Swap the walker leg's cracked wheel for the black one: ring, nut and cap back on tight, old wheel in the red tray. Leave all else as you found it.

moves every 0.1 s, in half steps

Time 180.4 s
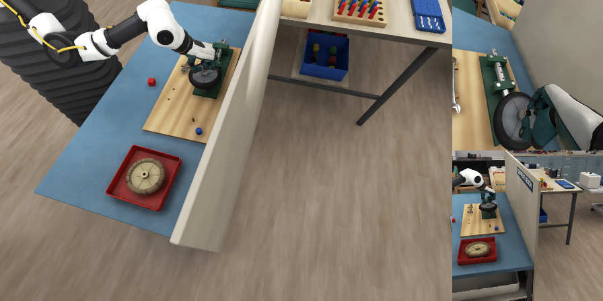C563 R479633402500600499585501553007t518531607i518563608m507543574r490540566l478540559e380601392

R500494502504412501500
R500494502504426501500
R500494502502438500500
R497496504500444500500
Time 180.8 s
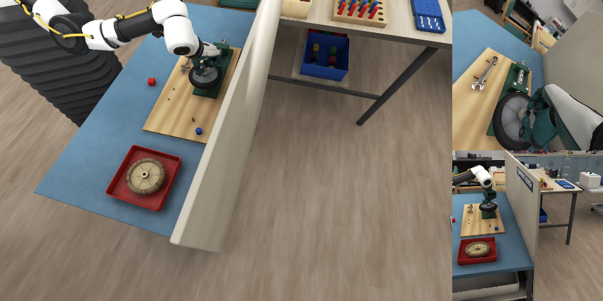C563 R480633402500600500547500588007t518531607i518563608m507543574r490540566l478540559e392590395

R497496504500448500500
R495494503500464500500
R495494503500484500500
hold
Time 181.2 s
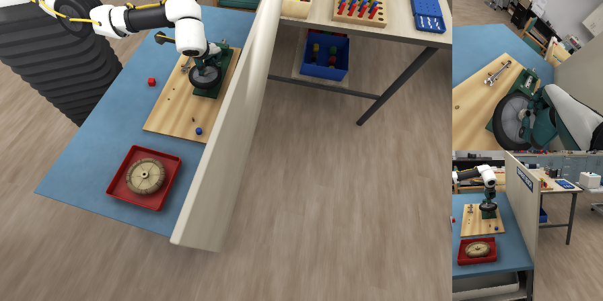C563 R480633402499600501527500596007t518531607i518563608m507543574r490540566l478540559e400581400

hold
R496494501
hold
Rt500505500i501495500
R496496501500504498500
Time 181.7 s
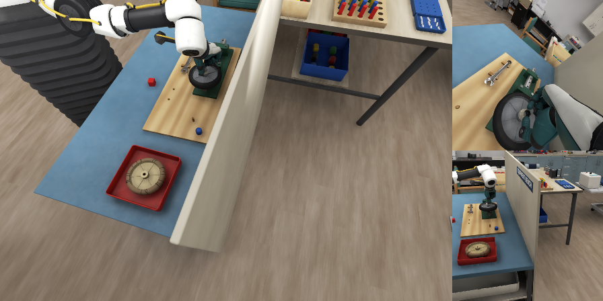C563 R480633402499600500527500596005t518532607i518562608m507543574r490540566l478540559e401580400

Ri500495500
R496496501500504500500t500498499i500499499
R496496501498514500500t500501497i500496497m500500499r500500499
R496496501498536500500t501506495i502492495m500500497r500500497l501500498
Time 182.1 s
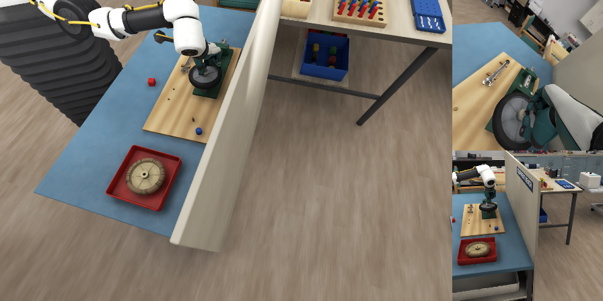C563 R480633402500600500532500595003t517533606i518559608m507543574r490540566l478540559e398583399

R494496499500554500500t501511494i502489494
R494496499502562500500t501510496m500500497r500500497l501501497
R494496499500568500500t501510496i502488494m500500497r500500497
R494496501500578500500m500500497r500500497l500500498
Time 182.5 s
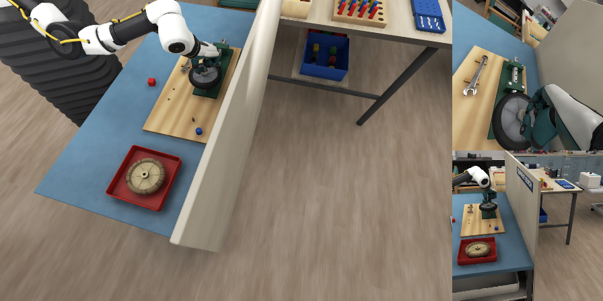C563 R480633402500600500569500572001t518535606i518559608m507543570r490540562l479540556e386595392

R494498501500590500500m500500497r500500497l500500498
R494498501500596500500m500500497r500500497l500500498
R494498501500598500500
R494498501500602500500m500500497r500501498l500501498
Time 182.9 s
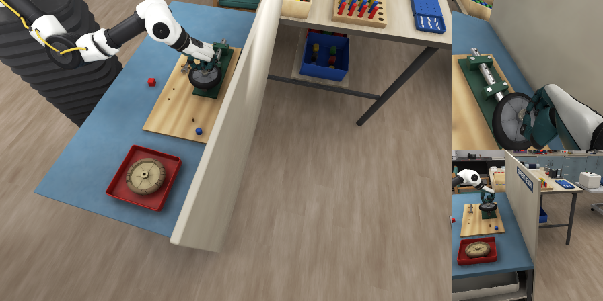C563 R479632401500600500599500513001t518535606i518559608m507543566r490540559l479540554e378604396

R494498501498610500500
R493498503498614500500
R493498503498618500500i503488492m500501498r500501499l500501498
R495498503500620502500
